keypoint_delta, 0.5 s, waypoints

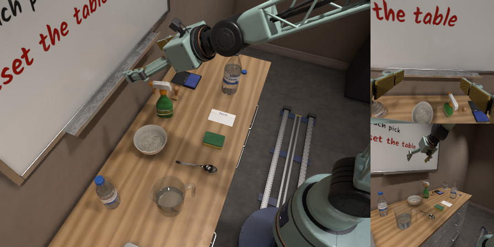R -134 542 666, -74 55 39, 49 3 87, 176. Camera 1016, 0 80 60, 100 0 0

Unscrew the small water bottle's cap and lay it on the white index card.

R500554500498500496502501503
